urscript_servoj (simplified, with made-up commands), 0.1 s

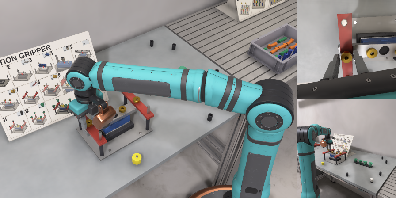R joints -37 1 98 0 81 -153, 543 369 121, 0 0 -100, 19 -98 0, 34. Base. Camera -172 696 1031, 54 -45 -72, -60 -80 4
servoj([-0.6524, 0.0172, 1.7027, 0.0027, 1.4173, -2.6772])
rq_move(175)
set_base([0.000, 0.000, 0.0000])

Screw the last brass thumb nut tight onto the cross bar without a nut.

servoj([-0.6518, 0.0180, 1.7021, 0.0029, 1.4183, -2.6793])
rq_move(220)
